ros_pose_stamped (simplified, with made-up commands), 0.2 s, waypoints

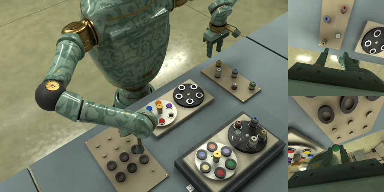R 370 -249 926, -63 2 -78, -16 -98 11, 24. L 317 261 985, -1 0 -100, 0 -100 0, 47. Camera 936 -494 1764, -58 34 -74, 58 81 -8
right_pose: {position: {x: 0.3703, y: -0.2488, z: 0.9259}, orientation: {x: 0.938, y: -0.093, z: -0.334, w: 0.023}}
right_gripper: {position: 0.0238}
left_pose: {position: {x: 0.3165, y: 0.2606, z: 0.9853}, orientation: {x: -1.000, y: 0.000, z: 0.003, w: 0.000}}
left_gripper: {position: 0.0473}

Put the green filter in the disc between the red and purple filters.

right_pose: {position: {x: 0.3775, y: -0.2256, z: 0.9340}, orientation: {x: 0.944, y: -0.144, z: -0.297, w: 0.018}}
right_gripper: {position: 0.0201}
left_pose: {position: {x: 0.3165, y: 0.2608, z: 0.9852}, orientation: {x: -1.000, y: 0.000, z: 0.003, w: 0.000}}
